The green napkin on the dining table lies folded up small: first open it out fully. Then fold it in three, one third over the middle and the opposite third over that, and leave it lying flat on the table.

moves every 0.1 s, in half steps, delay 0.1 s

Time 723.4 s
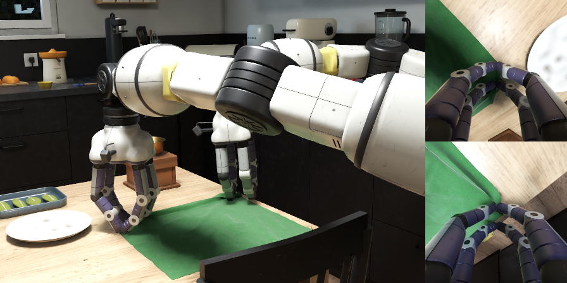C512 R518610607510600498522500597000t529489735i529513735m471510736r471492736e625525637 L446610557499600497403500523000t529508735i529490736m471487735r471511735e519523467

R500504504t500502495i500491494m500492493r500507493 L497504502t500499495i500509492m500509493r500493493
R502504508t500488498i500512499m500514498r500484498 L494504501499500503500t500512499i500486498m500488499r500514499
R502502508t500486499i500519500m500521500r500477500 L494502501t500519499i500478499m500482500r500521500
R501500506t500478502i500522502 L494498501t500517501m500478502r500523502
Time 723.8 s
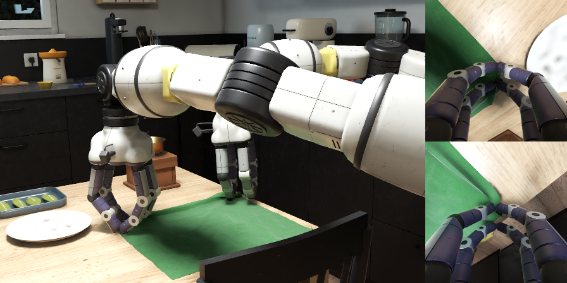C512 R519610608510599498522500597006t529484732i529516733m471515733r471485733e625525638 L445611557499600497403499523004t529515733i529485733m471484732r471516732e519523467

R501500506t500483501i500516501 L494500501501500502500t500513501i500488501m500482502
R501502506t500493501i500509501 L494502501t500506501m500494501r500504501
R501502506i500506501 L494502501499500503500m500497501
R501502506t500501500i500501500m500497499r500504499 L495502503499500503500m500499501r500498500
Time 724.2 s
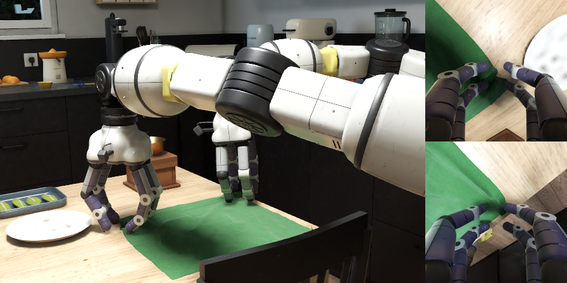C512 R519610609510599498522500598043t529465734i529534734m471531735r471468735e625525638 L444610558498600497403498523037t529532735i529469734m471466734r471534735e519524468

R501502509t500506498i500490498m500488497r500512497 L495504503500500504500m500500501r500498500
R501502509t500511496i500482495m500482494r500518494 L494504501m500501501
R501502506m500485495r500515495 L493504500m500502501
R502488503t500497502i500505503m500511503r500490503 L496494498m500503500
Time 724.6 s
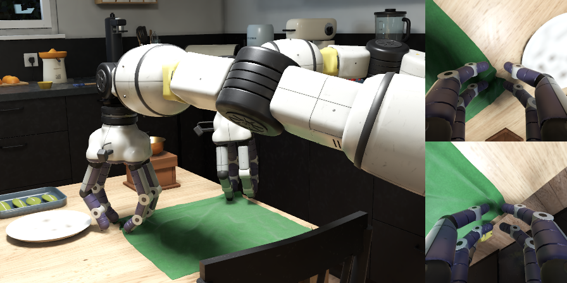C512 R519610611510599497522500597023t529474732i529523731m471518731r471482731e626525639 L442610558496600498403497523038t529532735i529468734m471465735r471532735e519523468

R502470496r500484505 L500476496499500503500m500503500
R509452483500504500500i500511504m500515504e506466494 L506456487499504503500
R515446467500512500500 L513444476498512501500e499448461
R520452455502520499500 L515450463500522500500e492444449
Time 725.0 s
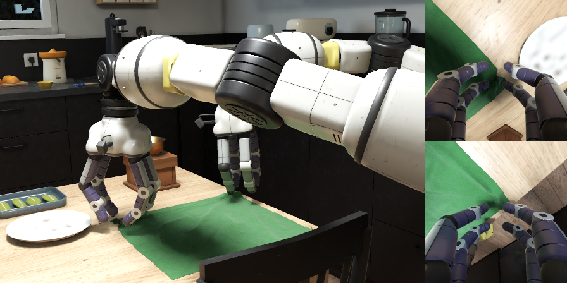C512 R521603609510599497525500597036t529469734i529531735m471531735r471469735e627522639 L443604556495600497403496525038t529532735i529468734m471468735r471532735e519520466

R523462446499528498500 L516460457499530498500e489454439
R526472442499534498500 L517470455498534497500
R527472440499536498500 L519472454498534497500
R527478437499536498500 L522476452498534497500
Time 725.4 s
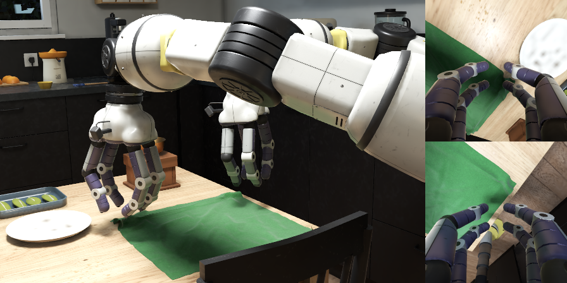C512 R526595597509600496546499589037t529469735i529531735m471532734r471468735e630514639 L447596547493600498412495547038t529532735i529468734m471468735r471532735e517508452

R526482435497536499500 L521484450498536497500
R528488434496536498500 L521486450498536497500
R526488435496536498500 L524488451498534497500
R524492436496536498500 L524490451498534497500
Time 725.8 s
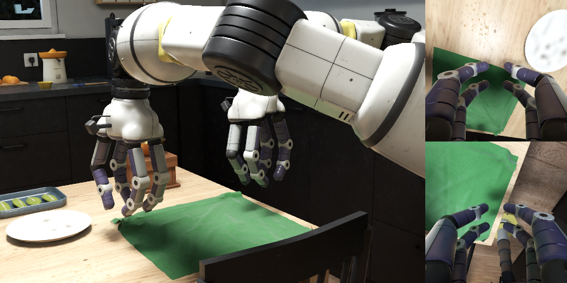C512 R532591583507600494569499572037t529469735i529532735m471532734r471468735e632509639 L451592536492600498428496569038t529532735i529468734m471468735r471532735e515502437

R526492435496534498500 L525492452496536498500
R524492436497534499500e505474490 L523492453496536498500
R526496435497536499500e504472488 L527496451496536498500
R524498436497534499500e503478489 L526498449498534497500
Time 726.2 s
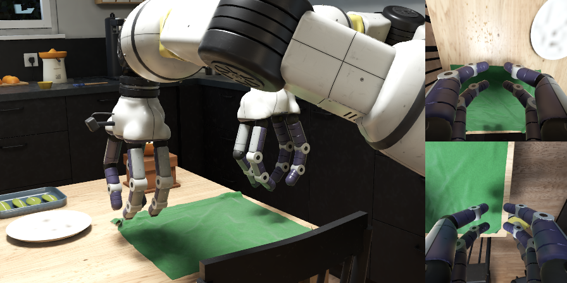C512 R537590568504600492586500551037t529469735i529532735m471532734r471468735e634503637 L457590526491600499450497586038t529532735i529468734m471468735r471532735e514499422

R525500438496536498500e502478487 L527498451498534497500
R525498438496536498500 L528500453496534498500
R524498439497534499500 L526500454496534498500
R524502439497534499500 L528502453496534498500e505498446
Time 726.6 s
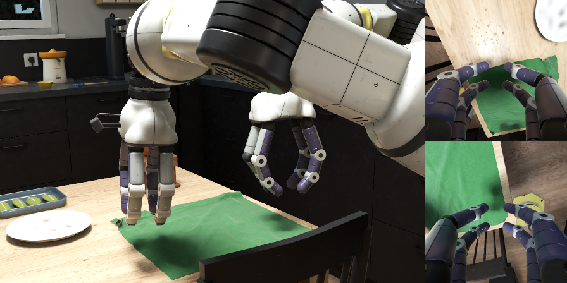C512 R543590553502600491598500521037t529469735i529532735m471532734r471468735e635495633 L464590514490600500478498598038t529532735i529468734m471468735r471532735e514499404

R524504439497534499500 L529504452497534499500
R525504441497534499500 L531504451497534499500
R523506442499534498500 L529504452499534498500
R522510447499532498500 L528510457498534497500
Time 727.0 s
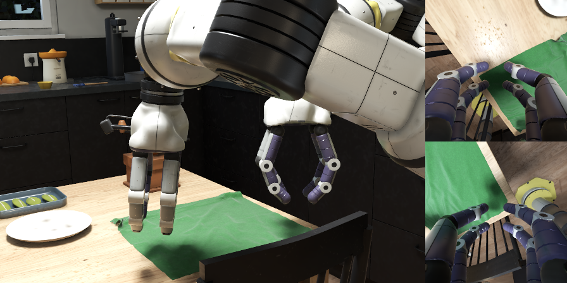C512 R548591541499600490600501497037t529468735i529532735m471532734r471468735e635491629 L469590505489599501502499600038t529532735i529468734m471468735r471532735e515499394

R519516451497530499500 L526518461497532499500
R513512471497520499500 L518514475497520499500
R505506490497508499500 L508506490498508497500
R500500500
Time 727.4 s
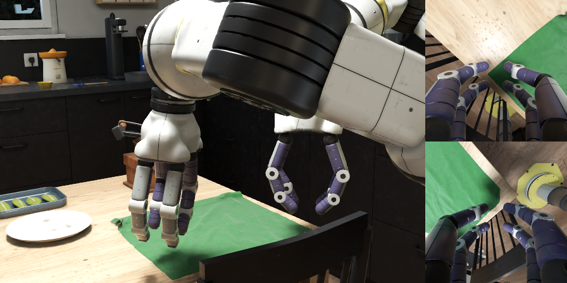C512 R551593533498600491597500478037t529468735i529532735m471532734r471468735e634486623 L474593498488599503522500597038t529532735i529468734m471468735r471532735e515502383

hold
hold
R508510502e504496502 L498512501
R520526506 L498532504
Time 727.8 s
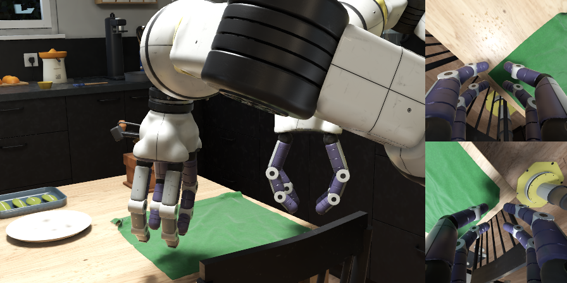C512 R552593533498599490598500478037t529468735i529532735m471532734r471468735e634486624 L474593498490599502522500598038t529532735i529468734m471468735r471532735e515502383

R525540511 L496548505e494512506
R526548512 L496554505e493514504
R520548509 L498548504e492516502
R512544504 L499540503e494514501
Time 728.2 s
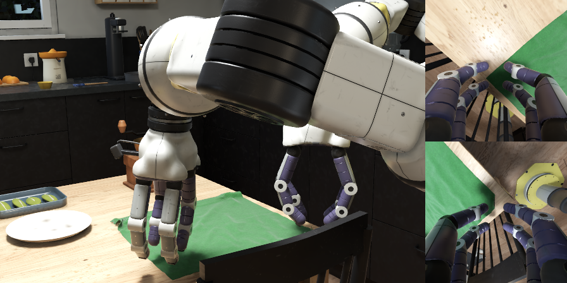C512 R557602535498599490598500478037t529468735i529532735m471532734r471468735e636487627 L473604499490600502522501598038t529532735i529468734m471468735r471532735e513505385

R508538502 L500534500
R503528501 L500526500
R500512500 L500514500
hold
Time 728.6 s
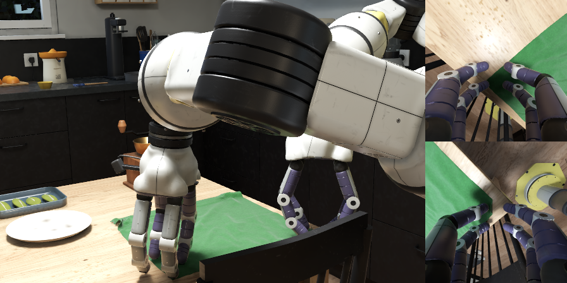C512 R558610535498599489598500478037t529468735i529532735m471532734r471468735e635490628 L473610499490599502522501598038t529532735i529468734m471468735r471532735e512508385

R501502502
Lm500501500
hold
Rt500502500i500498500m500498500r500503500 Lt500497500i500502500m500503500r500498500
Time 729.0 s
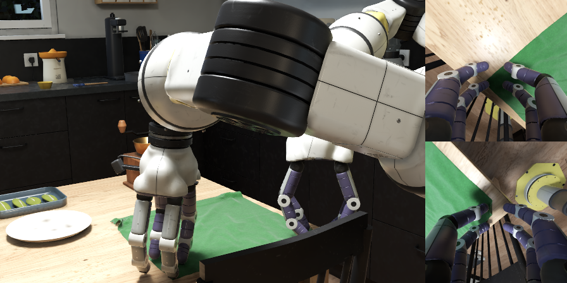C512 R558610535498599490598500478037t529468735i529531735m471532734r471468735e635490628 L473610499490600502522500598038t529532735i529468734m471468735r471532734e512508385

R497500499t500505500i500495500m500495500r500505500 L500504500t500495500i500505500m500506500r500495500
R494500501t500505500r500505500 Lt500495500
R494500501t500505500i500495500m500495500r500505500 L499504503t500495500i500505500m500505500r500495500
R494500501t500505500i500495500m500495500r500505500 Lt500495500i500505500m500505500r500495500
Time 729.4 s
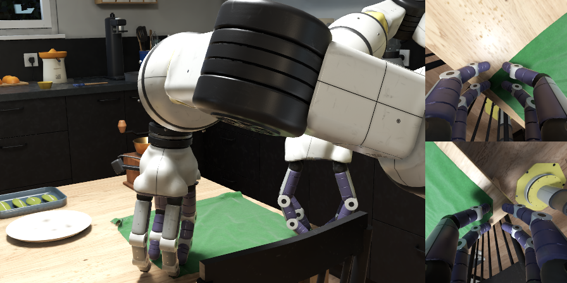C512 R557610535498599490598500478028t529473735i529527735m471528734r471473735e634491628 L473610499490600502522500598029t529527735i529473734m471472735r471528734e512508386

R494500501t500505500i500495500m500495500r500505500 L499504503501500502500t500495500i500505500m500505500r500495500
R494500501t500505500i500495500m500495500r500506500 L501504502t500495500i500505500m500505500r500495500
R494500501t500505500i500495500m500495500r500506500 L502504503t500495500i500505500m500505500r500495500
R494500501t500505500i500495500m500495500r500506500 Lt500495500i500505500m500505500r500495500
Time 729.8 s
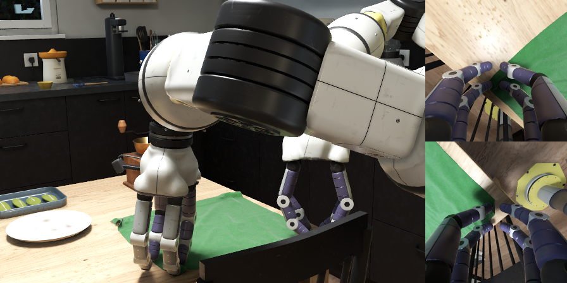C512 R556610536498599490598500478016t529480735i529521735m471522734r471479735e634491628 L473610500490599502522500598016t529520735i529478734m471478734r471522734e512508386

R494500501t500505500i500495500m500495500r500506500 L499504503t500495500i500505500m500505500r500495500
R494500501t500505500i500495500m500495500r500506500 L499504503t500495500i500505500m500505500r500495500
R494500501t500505500i500495500m500495500r500506500 Lt500495500i500505500m500505500r500495500
R494500501t500505500i500495500m500495500r500506500 L501504502t500495500i500505500m500505500r500495500
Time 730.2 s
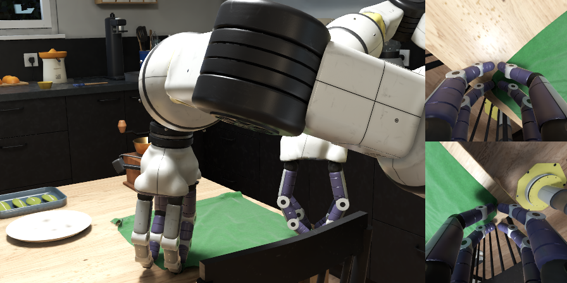C512 R555610536498599490598500478004t529486735i529515735m471516735r471486735e633492628 L474610501490599502522500598004t529514735i529484734m471483734r471517734e512508386

R493500500t500505500i500495500m500495500r500506500 L502504503t500495500i500505500m500505500r500495500
R492500502t500505500i500494500m500495500r500506500 Lt500495500i500505500m500504500r500495500
Rt500506499i500493499m500494499 L501504502t500494499i500506499m500504500r500496500
R498502501t500502499i500497499m500493499 Lt500495499i500507499m500505500r500495500
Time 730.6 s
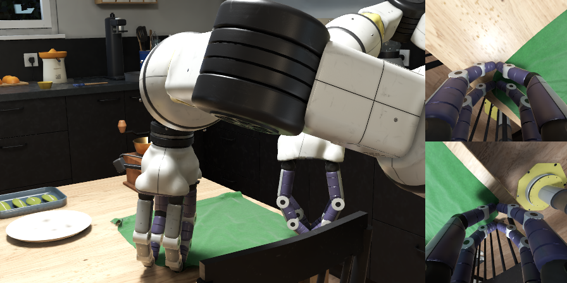C512 R554609536498599490598500478000t529489736i529513736m471513736r471491736e633492627 L474610501490599502522500598000t529510736i529487736m471487735r471513735e512508387

Rt500504498i500495498m500495498r500505498 L500504500i500508499m500506500r500494500
Rt500513494i500482492m500484492r500518491 Lt500494498i500508497m500506498r500494498
Rt500521490i500471486m500473486r500529485 Lt500486494i500518491m500517492r500483492
Rt500526487i500464481m500466481r500536480 Lt500478490i500529485m500528486r500472486
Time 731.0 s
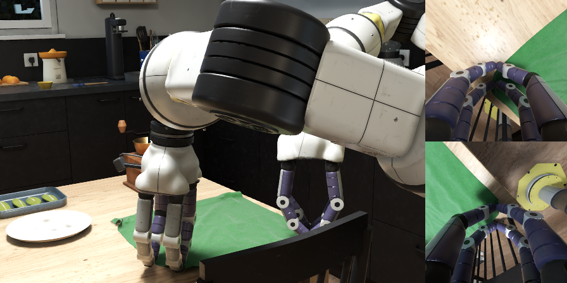C512 R554610536498599490598500478000t529490735i529513736m471512735r471491736e633492627 L474610502490599502522500598000t529509736i529488736m471487736r471512736e512508387

Lt500474487i500536481m500535482r500466482
Rm500467483
Lt500475487
hold
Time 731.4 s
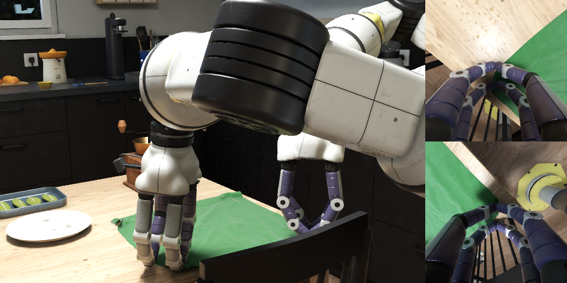C512 R553610536498599490598500478000t529490735i529512735m471511735r471492735e633492627 L474610501490599502522500598000t529507735i529489736m471488735r471511735e512508387

hold
hold
hold
hold
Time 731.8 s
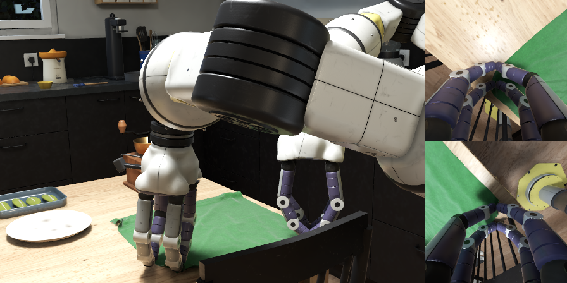C512 R553610536498599490598500478000t529490735i529512735m471511735r471492735e633492627 L474610501490599502522500597000t529507735i529489736m471487735r471511735e512508387

hold
R501484497500504500500 L501488497500496500500
R501464495500510500500 L501470495500490500500
R505446492500514500500 L503450493501486502500
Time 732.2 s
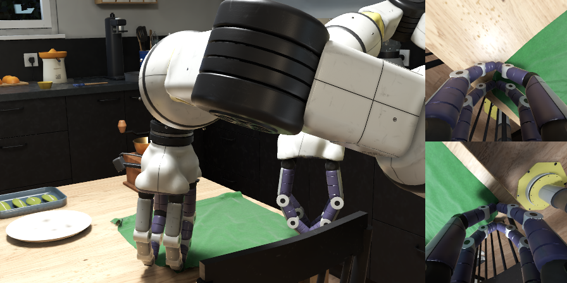C512 R553607536498599490597500476000t529490735i529512735m471511735r471492735e633491627 L474608501490600502520500598000t529507735i529489736m471488735r471511735e512507387

R505438492500516500500 L505442492501484502500e513470494
R500436496502522499500 L502444492500478500500e514466501
R497438499502530499500 L500446493499470498500
R492444507500534500500 L498450497499466498500
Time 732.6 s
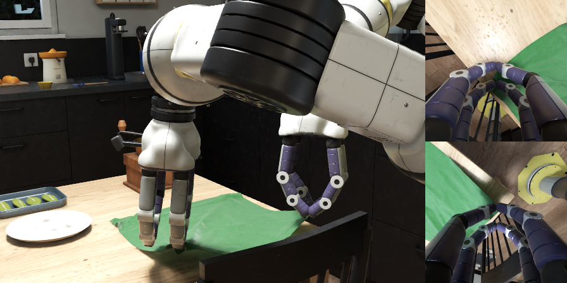C512 R554594535496599490592500461000t529490735i529512735m471511735r471492735e637484625 L474596499489599501505499600000t529507735i529489736m471488735r471511735e515502385

R489452516500534500500 L497458502497466499500
R483460526499534498500e521470488 L492466510498466501500
R476466533499536498500e518474491 L489472516498464501500
R469474545500534500500 L483482526498466501500
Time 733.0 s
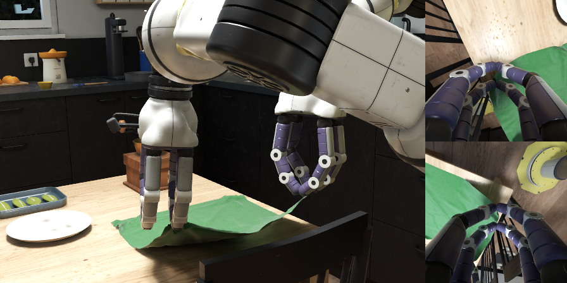C512 R551584539494599492579500438000t529491735i529512735m471511735r471492735e643475622 L473587500490599498478499598000t529507735i529489736m471488735r471511735e517497388

R464484557500534500500 L477486535498466501500
R466494556500528500500 L480496536499472498500
R469498549503522501500 L480500533500480500500
R483500529503512501500 L488502519499490503500
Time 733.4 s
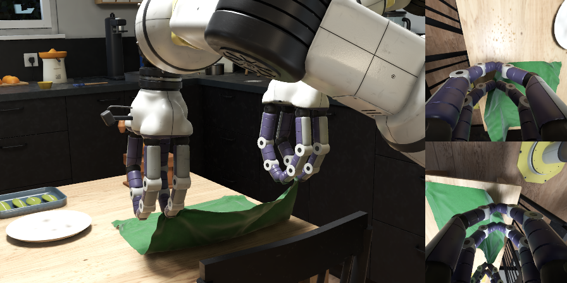C512 R543581551493599493561499421000t529491735i529512735m471511735r471492735e645474623 L469585507492600495455501590000t529507735i529489736m471488735r471511735e516494399

R495500510 L497500507
hold
Rt500519491i500472486m500473487r500528486 L499500498501500502500
R500500500501500502500t500514494i500479491m500481492r500520491
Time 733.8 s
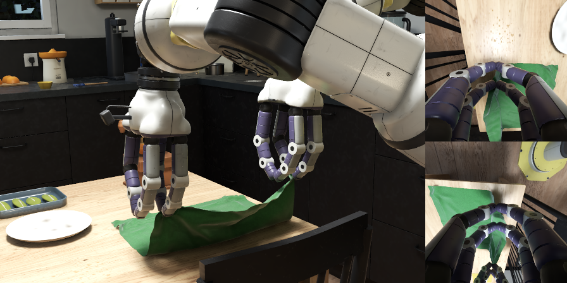C512 R542581553492599493559499419000t529491735i529512735m471511735r471492735e644474623 L468585509491599495453501588000t529507735i529489736m471488735r471511735e516494403

R500500500t500512495i500482492m500484493r500518492 L500500500
hold
hold
hold
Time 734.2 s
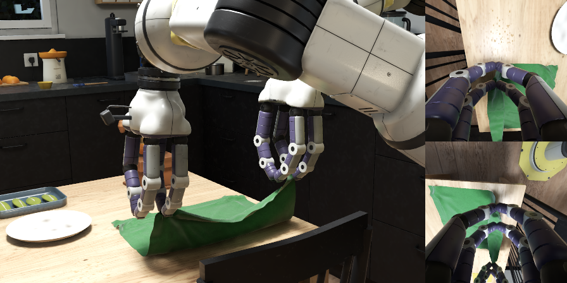C512 R542581553492599494559500419000t529491735i529512735m471512735r471492736e645474623 L468585509491599495453500588000t529507735i529489736m471488735r471511735e516494402

hold
hold
hold
hold
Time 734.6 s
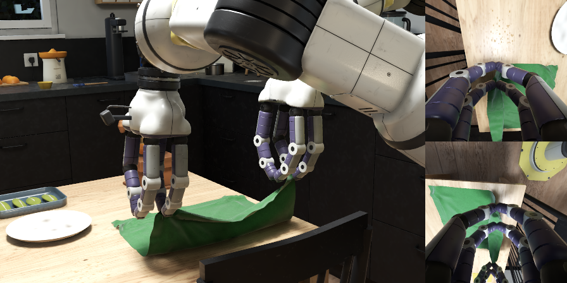C512 R542581553492599494559500419000t529491735i529512735m471512735r471492736e645474623 L468585509491599495453500588000t529507735i529489736m471488735r471511735e516494402

hold
hold
R489502521500510500500 L490502511500488500500e502494520
R478504541500522500500 L481504523500478500500
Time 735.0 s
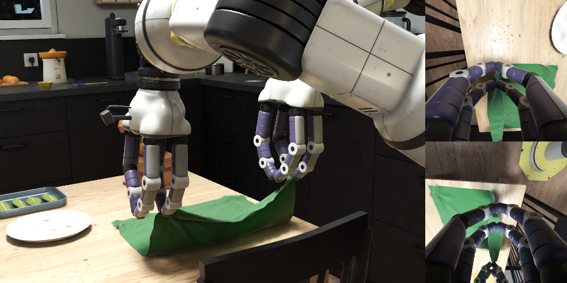C512 R542581553492599494558500419000t529491735i529512735m471512735r471492736e645474623 L468585509491599495452500588000t529507735i529489736m471488735r471511735e516494402

R470510555500530500500t500513494i500480491m500481492r500520491 L479508534500472500500
R470516558500532500500t500515493i500477490m500478490r500523489 L477514532500468500500
R470520558501534502500t500517492i500474488m500475488r500526487 L479518531501466502500
R470526558501534502500t500520490i500471486m500472486r500529485 L481522530501466502500
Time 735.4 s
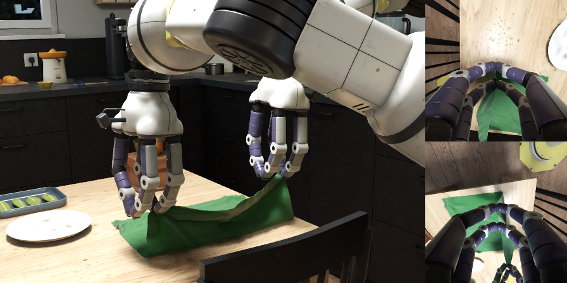C512 R536583565491600496538499408000t529491735i529512735m471511735r471492736e644475624 L463587515493600493433501574000t529507735i529489736m471488735r471511735e516494412

R471530553501534502500t500522489i500468484m500469484r500532483e495502496 L484526528499466503500
R474536551501534502500t500524488i500465482m500466482r500535481e493500492 L488532526499466503500
R477540547501534502500e491504494 L490534522501468502500
R478542541502534503500e489506493 L492536521501468502500
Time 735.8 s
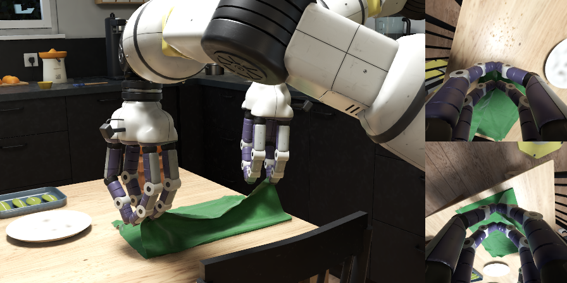C512 R530590577491600498513499401000t530492735i529512735m471511735r471492735e643477624 L460593521495599491416501554000t529507735i529489736m471488735r471511735e515497423

R481546537504534502500 L494542520501466502500
R485548533503534501500 L496542516501468502500
R489550525501532502500e486518504 L500540512501470502500
R491548517502524503500e489528516 L502538511501476502500e489528505
